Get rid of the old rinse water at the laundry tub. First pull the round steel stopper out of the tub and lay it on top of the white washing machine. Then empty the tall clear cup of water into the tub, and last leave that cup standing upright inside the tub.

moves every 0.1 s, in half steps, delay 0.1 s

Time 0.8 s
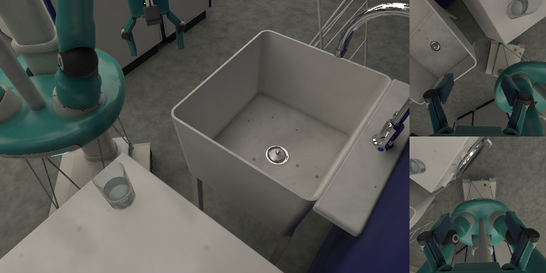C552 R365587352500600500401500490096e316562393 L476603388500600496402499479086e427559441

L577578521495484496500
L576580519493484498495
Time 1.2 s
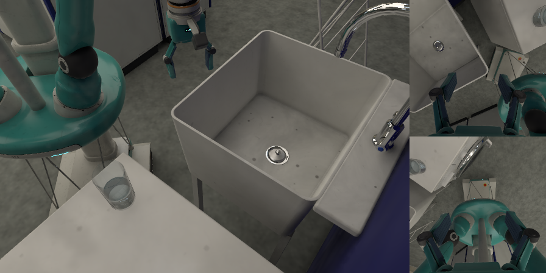C552 R365587352500600500401500490096e316562393 L492620392502600491405499468076e431560437

L575578522494482495500
L575580522494480495495
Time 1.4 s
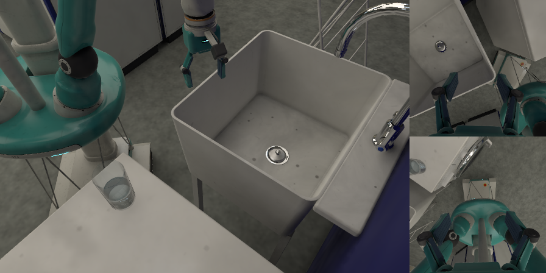C552 R365587352500600500401500490096e316562394 L500629394504599489408499462072e435562434

L574580523494480495500
L574580523491478494496
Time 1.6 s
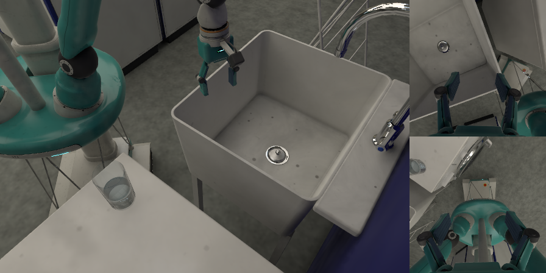C552 R365587352500600500401500490096e316562394 L508638397506599487411499455067e440564432

L575580525491476494500
L573580526491474491495
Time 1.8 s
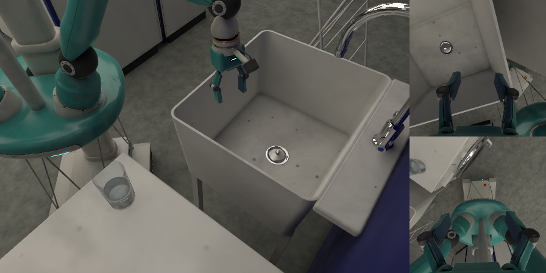C552 R365587352500600500401500490096e316562394 L516647399509598484415499447063e446568431

L572580527491474491500
L569582526491474491495
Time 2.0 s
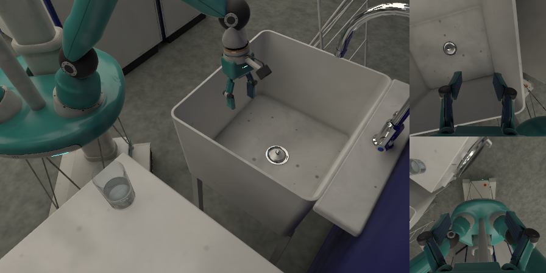C552 R365587352500600500401500490096e316562394 L523656402513597482420499439058e452571431

L568586525491476491500
L565588524494478492496
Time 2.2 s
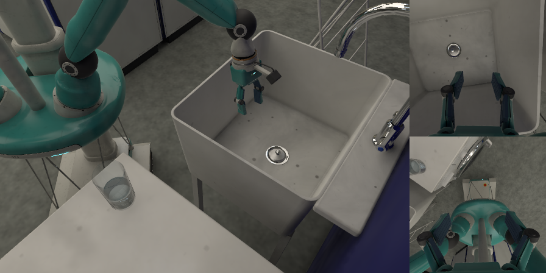C552 R365587352500600500401500490096e316562394 L529663404516597481425499434054e455574430

L561590522495482494500
L558592522495484494500
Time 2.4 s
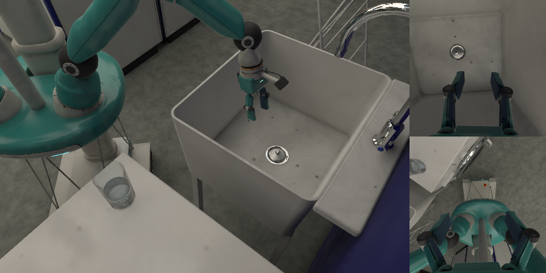C552 R365587352500600500401500490096e316562394 L537675407520596480431500428050e464583430

L555594521495486494500
L551596519496488495500
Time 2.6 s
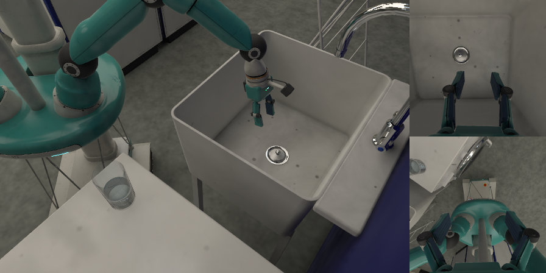C552 R365587352500600500401500490096e316562394 L543686410523595480435500424050e470590431

L549598519496490495500
L546600519498492494500
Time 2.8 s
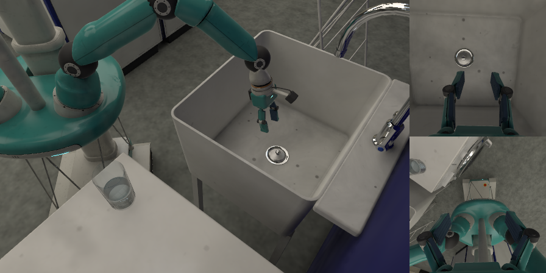C552 R365587352500600500401500490096e316562394 L548696412525595479438499422050e476599431

L545600517499494496500
L543600515499494498500
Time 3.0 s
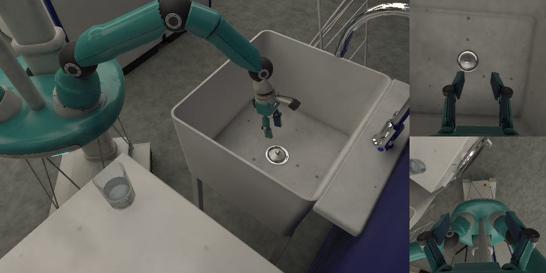C552 R365587352500600500401500490096e316562394 L552705414527594480439500420050e478604431

L538596514499496498500
L531588512
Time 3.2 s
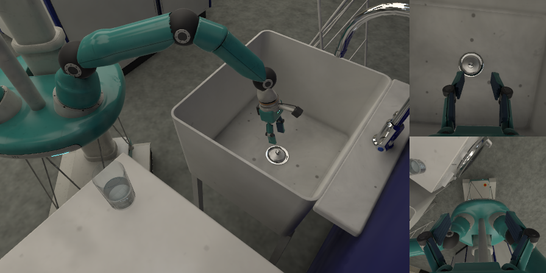C552 R365587352500600500401500490096e316562394 L557718416527594480441500419050e484620432

L523568508
L516548505
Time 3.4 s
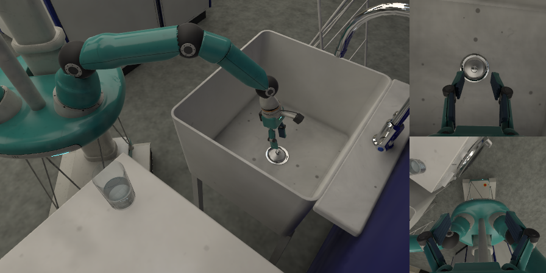C552 R365587352500600500401500490096e316562394 L559725417527594480441500419050e485625432

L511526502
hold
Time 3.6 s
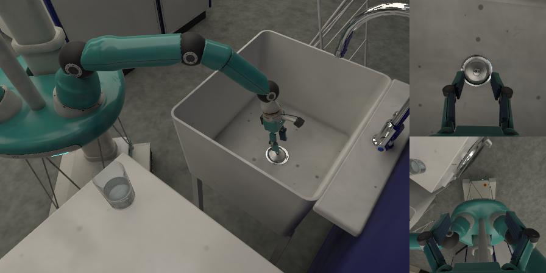C552 R365587352500600500401500490096e316562394 L561729418527594480441500419050e486632433

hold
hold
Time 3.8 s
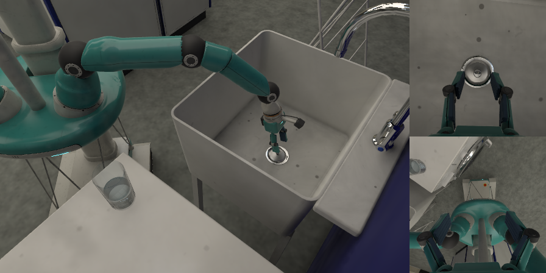C552 R365587352500600500401500490096e316562394 L561730418528594480441500419050e486634433

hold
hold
